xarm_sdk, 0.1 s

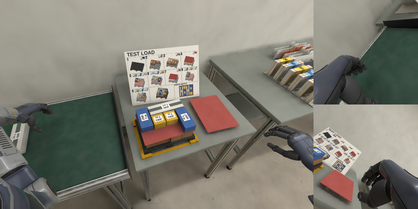R 431 -360 172, 64 30 -71, 64 30 71, 23, tips 15 28 125, 21 65 126, 4 65 125, -12 66 121, -28 67 110. L 451 564 107, 11 0 -99, -99 -5 -11, 76, tips 15 -1 124, 21 -92 126, 4 -93 125, -12 -93 122, -27 -94 107. Base. Camera 112 11 643, 68 8 -73, 12 -99 0
right.set_servo_cartesian([430.7, -359.7, 172.3, 135.0, -0.1, 115.4])
right.set_gripper_position(201)
right.move_thumb(14.9, 27.7, 124.9)
right.move_index(21.2, 65.4, 125.7)
right.move_middle(3.9, 65.3, 125.2)
right.move_ring(-12.4, 66.2, 121.2)
right.move_little(-27.8, 67.3, 109.6)
left.set_servo_cartesian([450.7, 563.9, 107.2, -173.5, -0.3, -87.2])
left.set_gripper_position(674)
left.move_thumb(14.9, -1.1, 124.3)
left.move_index(21.2, -91.9, 125.6)
left.move_middle(3.6, -92.5, 125.2)
left.move_ring(-12.5, -92.8, 121.6)
left.move_little(-27.3, -94.3, 107.2)
base.move(0.0, 0.0, 0.0)

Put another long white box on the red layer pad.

right.set_servo_cartesian([430.7, -359.6, 172.3, 135.1, -0.1, 115.4])
right.set_gripper_position(200)
right.move_thumb(14.9, 27.8, 124.8)
right.move_index(21.2, 65.5, 125.7)
right.move_middle(3.9, 64.6, 125.2)
right.move_ring(-12.5, 66.2, 121.2)
right.move_little(-27.7, 66.6, 109.6)
left.set_servo_cartesian([444.4, 615.3, 103.3, -173.1, 0.2, -81.2])
left.set_gripper_position(677)
left.move_thumb(14.9, -0.8, 124.3)
left.move_index(21.2, -92.1, 125.6)
left.move_middle(3.6, -92.7, 125.2)
left.move_ring(-12.4, -92.4, 121.6)
left.move_little(-27.3, -94.6, 107.7)
